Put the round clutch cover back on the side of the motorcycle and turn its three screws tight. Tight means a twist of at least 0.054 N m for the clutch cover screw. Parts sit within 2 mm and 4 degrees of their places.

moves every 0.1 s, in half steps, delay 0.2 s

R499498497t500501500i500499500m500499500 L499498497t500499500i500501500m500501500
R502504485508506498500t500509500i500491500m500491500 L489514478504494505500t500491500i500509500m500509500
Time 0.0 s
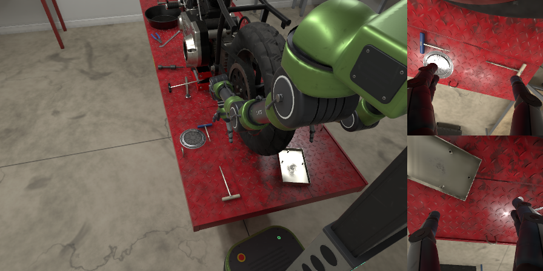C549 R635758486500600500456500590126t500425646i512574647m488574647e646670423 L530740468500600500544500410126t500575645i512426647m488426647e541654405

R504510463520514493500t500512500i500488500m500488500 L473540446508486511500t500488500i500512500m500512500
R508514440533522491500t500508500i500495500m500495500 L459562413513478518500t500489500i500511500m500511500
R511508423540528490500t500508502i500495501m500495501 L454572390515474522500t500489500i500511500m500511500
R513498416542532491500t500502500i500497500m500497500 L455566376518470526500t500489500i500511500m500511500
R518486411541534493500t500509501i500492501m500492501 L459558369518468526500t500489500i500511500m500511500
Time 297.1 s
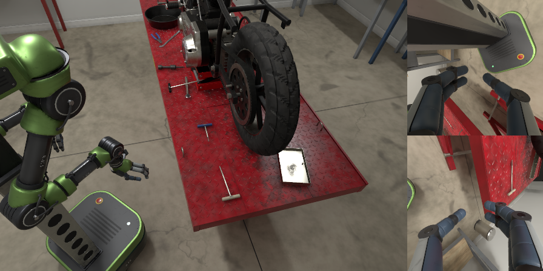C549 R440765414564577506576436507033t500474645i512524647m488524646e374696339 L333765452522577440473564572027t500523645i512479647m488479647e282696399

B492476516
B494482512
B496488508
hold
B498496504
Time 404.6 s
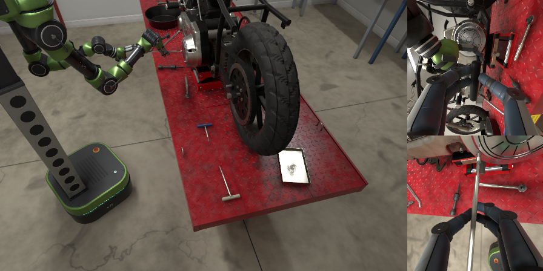C549 R447732618535587535535523409000t500494644i512506647m488504646e381714520 L412726605596507528490599507010t500514644i512487646m488487646e278724568

L498502499526504507500
L498502499526502507500
L500502500527502506500
L499502502525502505500
L497502501525502505500
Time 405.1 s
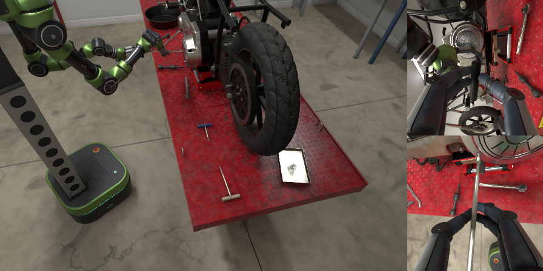C549 R447732618535587535535523409000t500494644i512506647m488504646e381714520 L412726605596507527486596526010t500514644i512487646m488487646e278724568

L497502501525502505500
L500502500525504505500
L500500500519502504500
hold
hold
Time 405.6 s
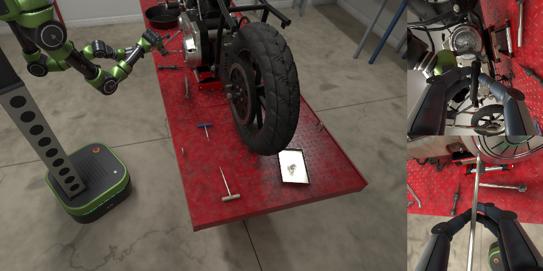C549 R447732618535587535535523409000t500494644i512506646m488504646e381714520 L412727606596506526484590540010t500514644i512487646m488487646e277724567

L498500499502500501500
hold
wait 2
L500498500508500502500
L500500500516502504500
L500500500522502506500
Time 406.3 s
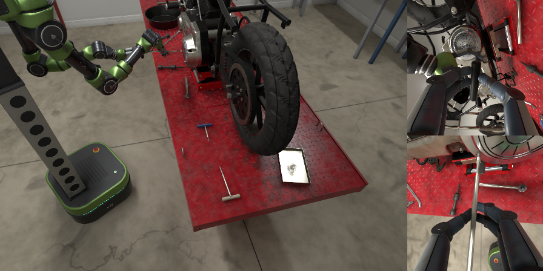C549 R447732618535587535535523409000t500494644i512506646m488504646e381714520 L411727606596506526483588544010t500514644i512487646m488487646e277724567

L500502500525504505500
L500502500525504505500
L500502500525504505500
L499500502527502506500
L499500502527502506500
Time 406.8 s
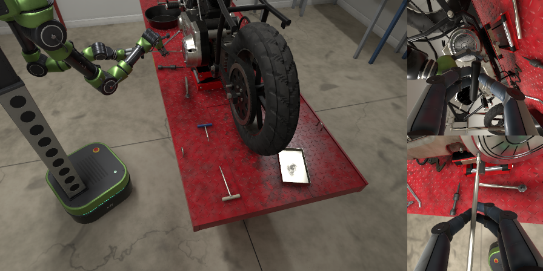C549 R447732618535587535535523409000t500494644i512506646m488504646e381714520 L411728606597506525481581555010t500514644i512487646m488487646e277724567

L501500503527502506500
L501502503527502506500
L501502503527502506500
L499502502527504506500
L499500502525504505500
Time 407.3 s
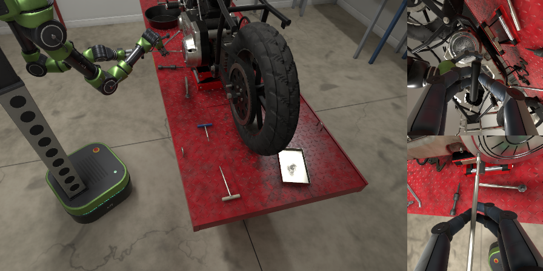C549 R447732618535587535535523409000t500494644i512506646m488504646e381714520 L411728606597506524479570568010t500514644i512487646m488487646e277724567

L501500503524504506500
L501500503524502506500
L502502501524502506500
L500500500519502504500
hold
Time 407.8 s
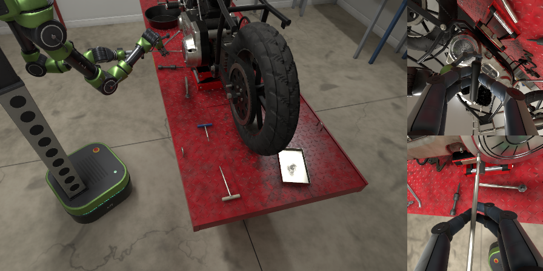C549 R447732618535587535535523409000t500494644i512506646m488504646e381714520 L411728607597506523478557579010t500514644i512487646m488487646e276724567

hold
hold
hold
hold
hold
R499500497 L501502498501500498500
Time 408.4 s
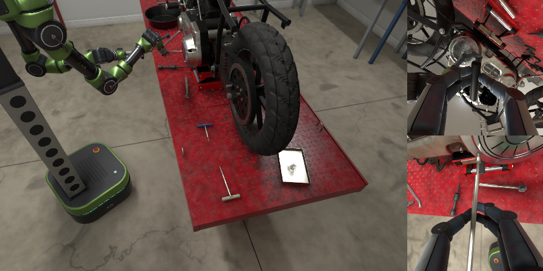C549 R447732618535587535535523409000t500494644i512506646m488504646e381714520 L411729607597506522478550584010t500514644i512487646m488487646e276724567

R499502497 L501506498
R497504496 L501510498500498496500
R497504496 L501512498501498494500
R497504496 L502512497
R499504497 L502510497501500494500
R499504497 L502510497501500494500
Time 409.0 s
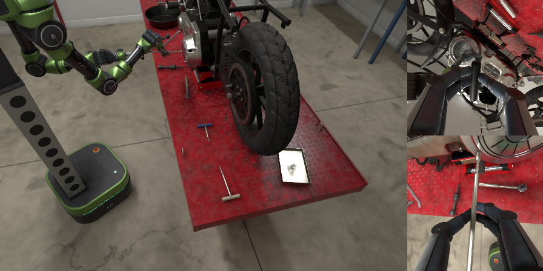C549 R447733618535587535535523409000t500494645i512506646m488504646e381714519 L411730607597504523478550584010t500514644i512487646m488487646e276724567

R498504499 L501510498501500494500
R497504498 L502510501
R497504498 L502510501501500494500
L501510498
R498502499m500499500 L501512498501498494500
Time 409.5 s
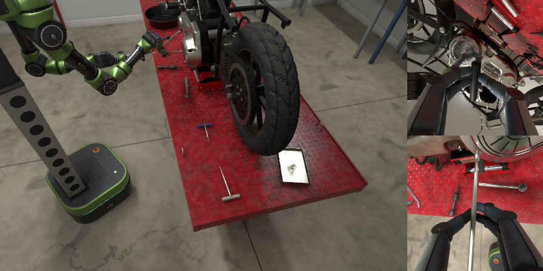C549 R447734618535587535535523409000t500494644i512505646m488504646e381714519 L412732607597500523480550584010t500514644i512487646m488487646e275724567

R498504499 L502510497501498494500
R499504497 L504510497
L503506499502500497500
hold
hold
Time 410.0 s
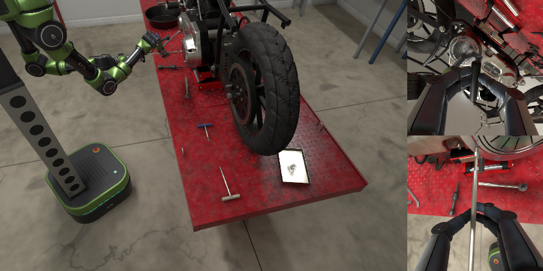C549 R447735618535587535535523409000t500494644i512505646m488504646e380715519 L412734607597497524481550584010t500514644i512487646m488487645e276724567

hold
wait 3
R481498494498500512500
R460496489495500525500
R442496486492500535500
R434494483491500541500
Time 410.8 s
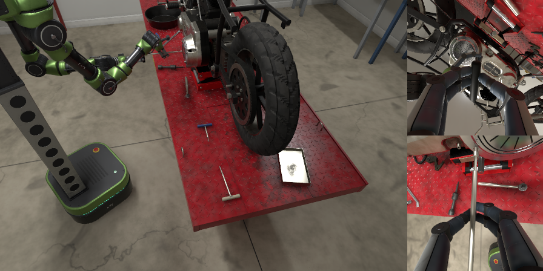C549 R446735617533588535534523409000t500494644i512505646m488504646e381715519 L412735607597496524482550585010t500514644i512487646m488487645e276724567

R431496484490500543500
R431494484490500543500
R431496484490500543500
R434496483489500540500
R451498486492500530500
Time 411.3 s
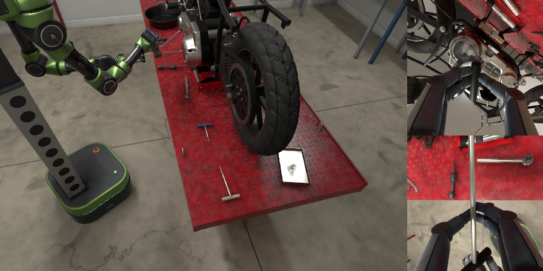C549 R435734615511595530529525408000t500494644i512505646m488504646e381714519 L412735607597496524482550585010t500514644i512487646m488487645e276724567

hold
hold
hold
hold
hold
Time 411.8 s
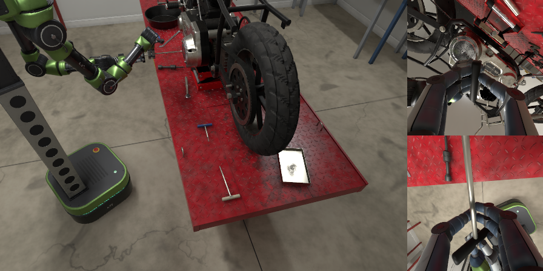C549 R426734612494597525524526406000t500494644i512505646m488504646e381714520 L412735607597496524482550585010t500514644i512487646m488487646e276724567

hold
Rt500505498i500497498m500496498 Lt500492497i500507498m500506498
Rt500509496i500494497m500493497 Lt500501500i500501500m500501500
Rt500511495i500492497m500492496 Lt500502500i500499500m500499500
Rt500510495i500493497 Lt500502500i500497500m500497500
Lt500503500i500496500m500496500
Rm500493496 L502500501t500508500i500491500m500491500
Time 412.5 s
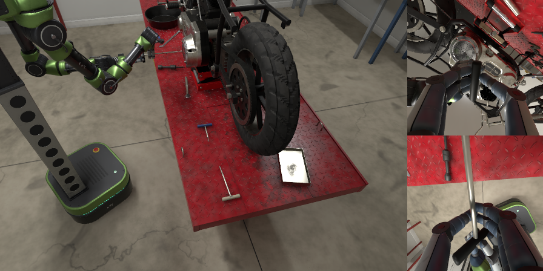C549 R426734612494597525524526406000t500496644i512503645m488503645e381714520 L412735607597496523482550585014t500516645i512485646m488486646e276724567

Rm500493497 Lt500517500i500484500m500482500
Lt500523501i500477501m500477501
Lt500526501i500473501m500474501
Lt500527500i500472500m500473500
Lt500521499i500478499m500478499
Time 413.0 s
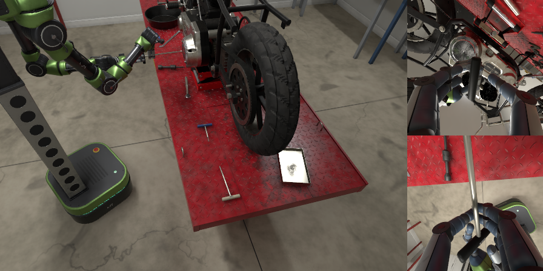C549 R426734612494597525524526406000t500496644i512503645m488503645e381714520 L413735607597496524482550585054t500536646i512465647m488465647e276724567

Lt500513499i500487499m500487499
hold
Lt500502500
hold
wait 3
L490498497
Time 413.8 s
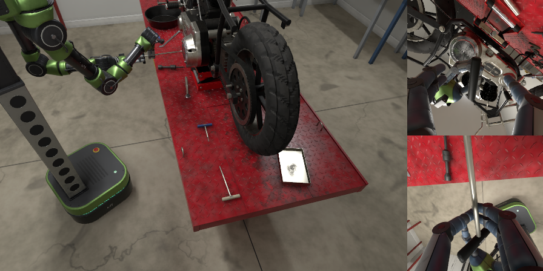C549 R426734612493597525524526406000t500496644i512503645m488503645e381714520 L413735607597496524481550585105t500562645i512440646m488440647e276724567

L478498494
L464500491
L456500489
L460498489478500494500
L472500493442502486500
L486498497404504476500
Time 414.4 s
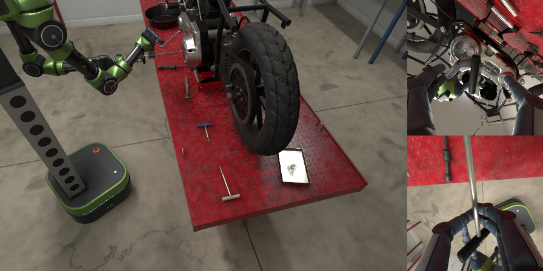C549 R426734612493597525524526406000t500496644i512503645m488503645e381714520 L408735606597496524481550585105t500562645i512440646m488440647e272724567

L495498497380506472500
L499496497371506469500
L500496496366508469500
L500494496365508468500
L500494496365508468500
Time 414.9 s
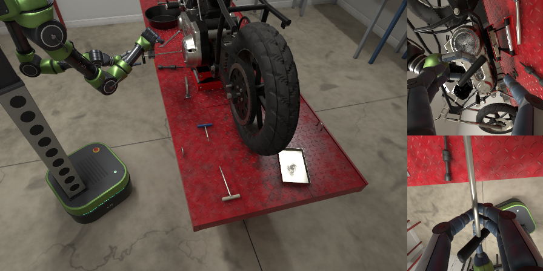C549 R426734612493597525524526406000t500496644i512503645m488503645e381714520 L405735606597496525496596529105t500562645i512440646m488440647e268723565

L500492496365506466500
L499494497365506466500
L499482502385506472500
L496456511422504484500
L495434518460502494500
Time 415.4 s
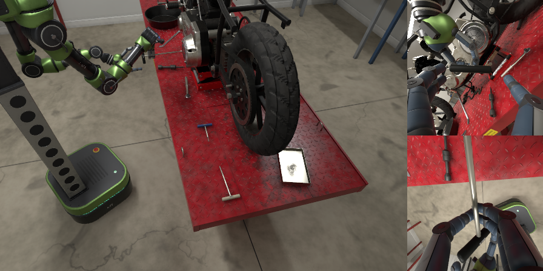C549 R426734612494597525524526406000t500496644i512503645m488503645e381714520 L406735605597497525515586452105t500562645i512440646m488440647e270723564

L495420520483500502500
L504430518494498503500
L518452517498498503500
L527474513
L531488510
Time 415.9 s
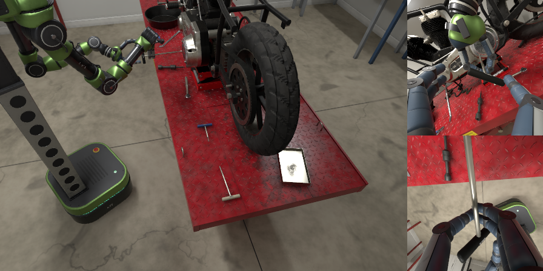C549 R426734612494597525524526406000t500496644i512503645m488503645e381714520 L406723609597500525518571431105t500562645i512440646m488440647e274724565

L523508513
L510534524
L495546541
L484544562
L479522575
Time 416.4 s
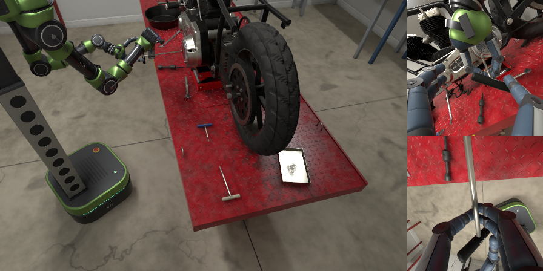C549 R426734612494597525524526406000t500496644i512503645m488503645e381714520 L410726613597500525518571432105t500562645i512440646m488440647e278724568

L477492581
L481462572
L486436554
L494422524
L501416494
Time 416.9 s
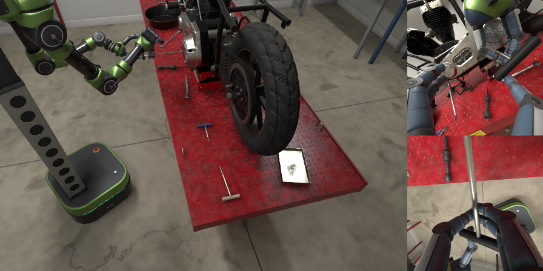C549 R426734612494597525524526406000t500496644i512503645m488503645e381714520 L407726626597500525517571432105t500562645i512440646m488440647e281724570

L509426464
L515442437
L520470424
L521504418
L518536427
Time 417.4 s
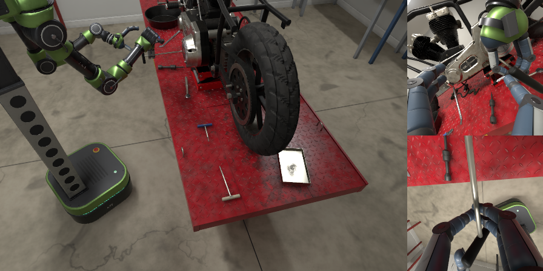C549 R426734612494597525524526406000t500496643i512503645m488503645e381714520 L408713622597500525517571432105t500562645i512440646m488440647e283723572

L511562444
L502576471
L495582502t500501500
L488570534
L482554561t500501500
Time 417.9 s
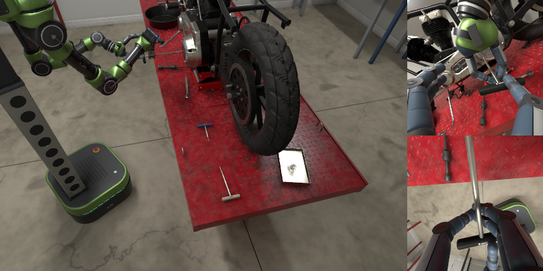C549 R426734612493597525524526406000t500496643i512503645m488503646e381714519 L411722612597500525518571432104t500561645i512440646m488440647e279724568

L479524575
L478494580
L482462570
L486436549
L494420522
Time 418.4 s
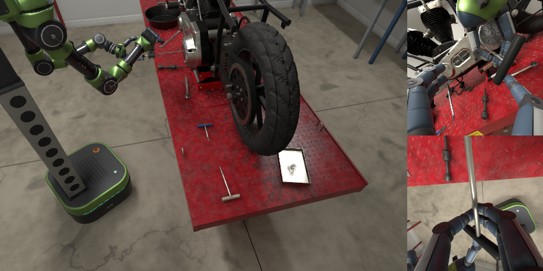C549 R426734612494597525524526406000t500496643i512503645m488503646e381714520 L407727624597500525517571432106t500562645i512440646m488440647e282724570

L501416494
L507428463t500500501
L512446438
L515474424
L518504418t500499500
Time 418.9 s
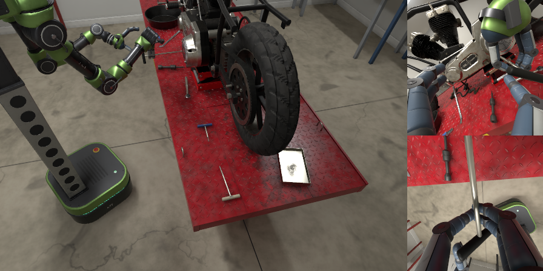C549 R426734612494597525524526406000t500496643i512503645m488503646e381714520 L407714625597500525517571432106t500563646i512440646m488440647e284723572

L517534429
L512560445t500500499
L506576473
L498582503
L495568520t500502499
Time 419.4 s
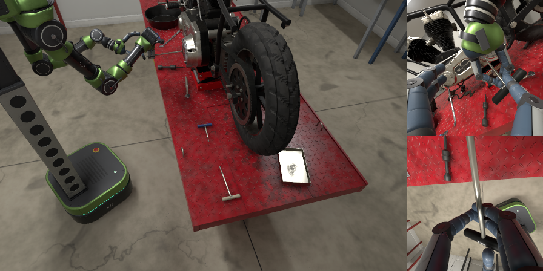C549 R426735612493597525524526406000t500497643i512503645m488503646e381714519 L411718612597500525518571432103t500560646i512440646m488440647e280724569

L493544521
L496522511
hold
hold
hold
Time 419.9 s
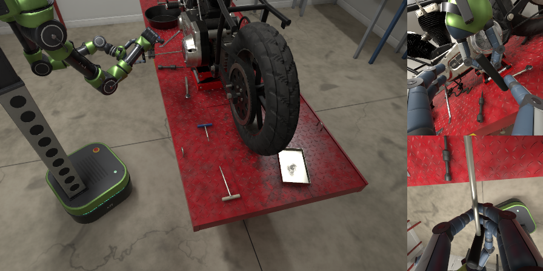C549 R426734612494597525524526406000t500497643i512503645m488503646e381714520 L410728615597500525518571432106t500563645i512440646m488440647e279724568

hold
L491504525t500500501
L485506551
L481494572t500499501
L481474574
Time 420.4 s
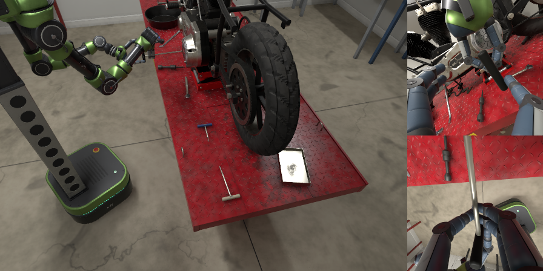C549 R426734612494597525524526406000t500497643i512503645m488503646e381714520 L410729616597500525518571432106t500563645i512440646m488440647e279724568

L483446559t500498500
L487426539
L495414509
L502416480
L509432450
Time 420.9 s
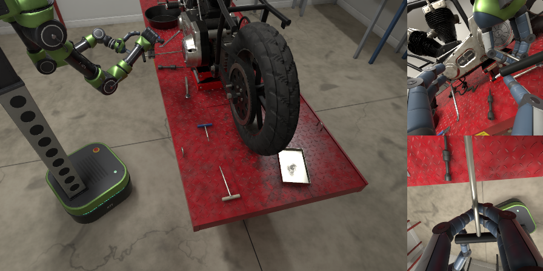C549 R426734612494597525524526406000t500497643i512503645m488503646e381714520 L407722628597500525517571432105t500562646i512440646m488440647e283723572

L517454429
L520490419
L520522419t500501500
L514554434
L508574457
